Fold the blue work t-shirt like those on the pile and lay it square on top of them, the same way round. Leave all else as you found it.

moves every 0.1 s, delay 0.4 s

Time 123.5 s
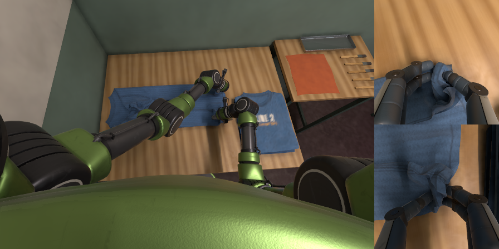C570 R546714336502598521600496506010t500487644i512514646m488514645e555651239 L545714387504586551593516466010t500514644i512487646m488488645e481627300

Rt500498501m500500501 L497501499500501500500
R499500499t500498501 Lm500496502
Rm500501501 L498501499
Rt500498501i500501500 Lt500501501i500499501
hold
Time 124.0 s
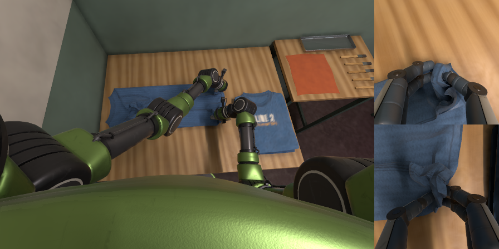C570 R544714335503598521600496506007t500489644i512512646m488512645e555651239 L543714388505586551590518461008t500513645i512488646m488490644e480628300

hold
hold
R498501499t500504499i500496499m500497499 L497500500t500494497i500505498m500501500
R497501499t500513494i500489496m500490496 Lt500485493i500512495m500508497
Rt500520489i500483493m500483493 L496500500t500478488i500518492m500514494
R497500499t500520489i500483492m500483493 L496500500500500499500t500480489i500516493m500515494
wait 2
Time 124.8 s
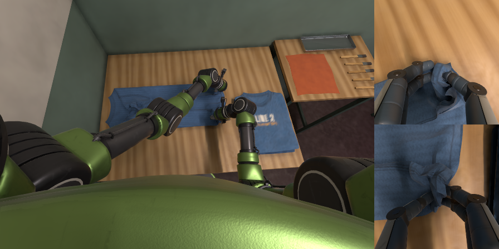C570 R543714335502598521600496506004t500490643i512511645m488511645e555651239 L543714388505586551590518461002t500510643i512490645m488491644e480628301

hold
L498500499
R499500500
hold
hold
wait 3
